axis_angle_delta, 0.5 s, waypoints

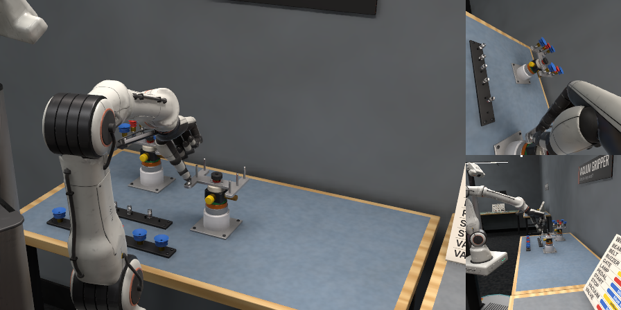R 469 300 177, 37 -13 -92, 50 86 8, 0, tips 22 56 177, 24 74 178, 9 63 101, -14 57 89, -31 56 80. Camera -455 -955 917, 60 69 -41, 76 -65 1

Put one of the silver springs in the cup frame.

position: 0.6 -0.4 -0.3; rotation: -1.00 -0.06 0.03 0.5; thumb: -0.1 -0.1 0.0; index: 0.0 0.4 -0.1; middle: 0.0 -0.1 0.2; ring: 0.0 0.0 0.2; little: 0.1 -0.1 0.2
